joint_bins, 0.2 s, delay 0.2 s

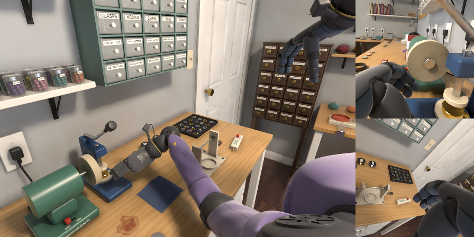R joints 134 -2 -71 82 -93 109 -97, 408 69 1284, 0 0 -100, 100 0 0, 83, tips 17 -11 104, 26 92 107, 7 92 107. L joints 55 -1 22 67 -81 -99 124, 557 526 939, 28 66 -70, 86 -50 -13, 50, tips 17 -8 106, 26 -73 107, 7 -73 107. Torso joints 305. Camera -20 408 1377, 90 -12 -41, -14 -99 0

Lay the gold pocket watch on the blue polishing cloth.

128 128 128 128 128 128 128 255 128 128 128 128 128 128 128 128 128 127 128 128 128 128 129 128 155 128 128 128 128 128 128 128 128 128 128
